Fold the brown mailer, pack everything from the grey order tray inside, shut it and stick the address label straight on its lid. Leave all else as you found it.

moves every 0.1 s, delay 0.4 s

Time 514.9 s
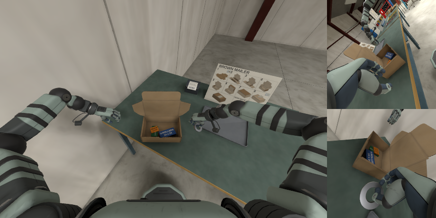C550 R547646341500600500409500543004t515526591i515547592m505537553r491536547e610566285 L432632340520598501402521493030t513482604i518439605m504440605r489439602e387577277 E500550

R448500502500498500500
R452502501501498500500
R469516500e473516513
R489532499
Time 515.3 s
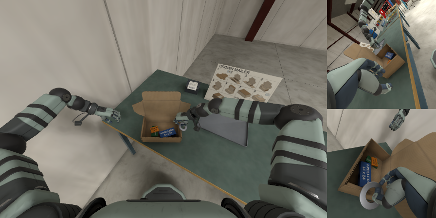C550 R520646342500600500407500538004t516526591i515547592m505537553r491536547e592566299 L432632339520598501402521493030t513482604i518439605m504440605r489439602e387577277 E500550

R501540499
R503539499
R501530498
R500518498500499500500t500507496i501495497
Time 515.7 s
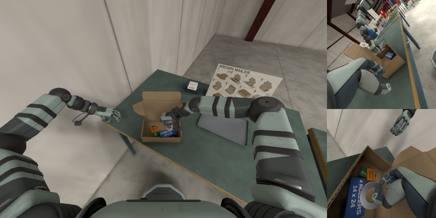C550 R504649343500600500407500536004t516526591i515547592m505537553r491536547e582569304 L432632339521598502402521493030t513482604i518439605m504440605r489439602e388577277 E500550

R501508499t500501500i500498499
Rt500498501i500500499
hold
R502501499t500497501i500501500
